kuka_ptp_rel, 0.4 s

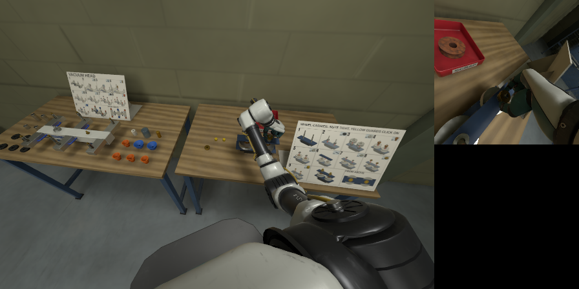R joints 25 21 84 -19 -109 83, 446 -481 130, 0 0 -100, -14 -99 0, 15, tips 14 26 124, 15 66 125, 7 45 62, -11 43 56, -22 42 51. Torso joints 443. Base. Head -22 50. Camera 64 -33 692, 59 -24 -77, -37 -93 0

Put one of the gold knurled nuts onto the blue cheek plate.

PTP_REL {A1 -0.06, A2 -0.04, A3 -0.07, A4 -0.02, A5 0.10, A6 0.06}
GRIP(12.1)
SET_thumb({thumb_x -2.2, thumb_y -7.6, thumb_z 1.4})
SET_index({index_x -1.1, index_y 8.5, index_z 2.1})
